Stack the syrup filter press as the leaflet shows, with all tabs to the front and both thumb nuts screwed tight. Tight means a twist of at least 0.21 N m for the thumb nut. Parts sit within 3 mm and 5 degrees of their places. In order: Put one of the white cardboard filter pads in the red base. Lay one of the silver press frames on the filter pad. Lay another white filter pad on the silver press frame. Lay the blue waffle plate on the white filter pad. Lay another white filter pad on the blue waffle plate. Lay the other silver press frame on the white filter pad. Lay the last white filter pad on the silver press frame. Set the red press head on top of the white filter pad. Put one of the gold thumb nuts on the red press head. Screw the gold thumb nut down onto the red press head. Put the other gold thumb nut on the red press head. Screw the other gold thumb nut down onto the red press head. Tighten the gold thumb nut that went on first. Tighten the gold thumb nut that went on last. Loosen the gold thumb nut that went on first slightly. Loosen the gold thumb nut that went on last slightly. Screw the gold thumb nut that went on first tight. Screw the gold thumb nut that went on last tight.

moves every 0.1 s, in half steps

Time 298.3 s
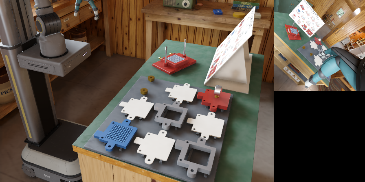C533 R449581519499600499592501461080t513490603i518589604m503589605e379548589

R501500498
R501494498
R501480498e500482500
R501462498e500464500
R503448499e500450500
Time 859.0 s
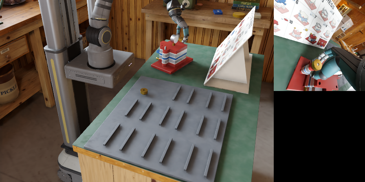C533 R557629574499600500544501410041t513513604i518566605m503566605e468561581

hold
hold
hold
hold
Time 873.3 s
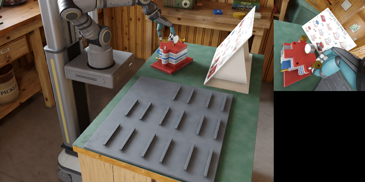C533 R533619549499600499600501491023t513522604i517557605m503558605e431577526

R503510499
R504516500
R504520500
R504518502
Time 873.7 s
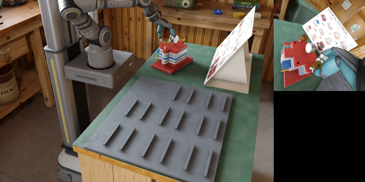C533 R534621550499600499600501491023t513522604i517557605m503558605e432577527

R504516502
Rt500515496i500491498m500494499
hold
hold
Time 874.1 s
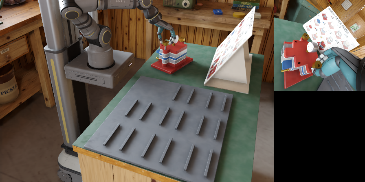C533 R534624550499600499600501491023t512522604i518557605m503558605e432576527

hold
hold
R502502496
R502504495
R502506495
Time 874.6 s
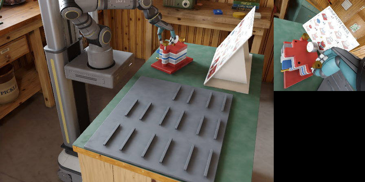C533 R534624550499600499600501491023t512522604i518556605m503558605e432576527

R502508496
R503510499
R502512501
Rt501515496i500491498m501492498
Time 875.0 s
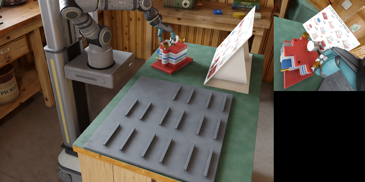C533 R534626549499600499600501491017t512525603i518553604m503557605e432576527

Rt502514496i499491498
R503502499
Ri499491497m500492497
Rt502515495i499490497
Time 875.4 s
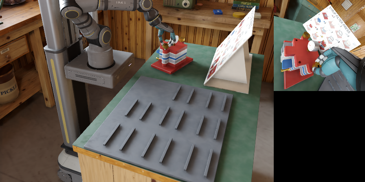C533 R535626550499600499600501491016t513525604i518552605m503556606e432576528

hold
hold
hold
Rt500516495m501492498
